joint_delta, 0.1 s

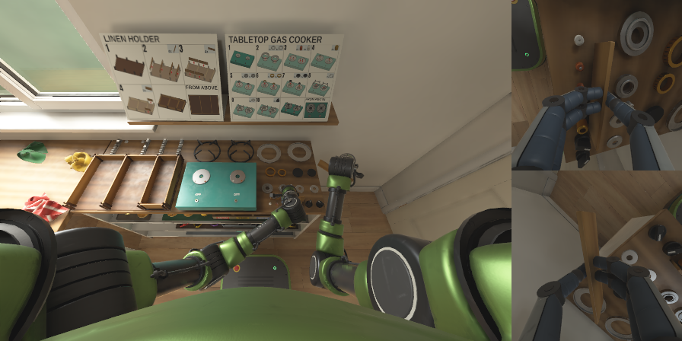R joints 13 0 117 -27 -67 -152, 523 -395 934, 19 -19 -96, -71 65 -27, 1, tips 0 -15 147, 12 3 143, -12 3 143. L joints -58 8 88 -48 -65 -117, 443 -151 824, 28 -1 -96, 96 -6 28, 0, tips 0 15 149, 12 0 139, -12 0 139. Torso joints 648. Base. Head 0 58. Camera 102 -2 1639, 53 0 -85, 0 -100 0

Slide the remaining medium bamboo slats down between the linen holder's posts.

R500500500500500500499t500512495i500495497m500495497 L501500503502498497500t500472486i500516489m500516489 B500500500
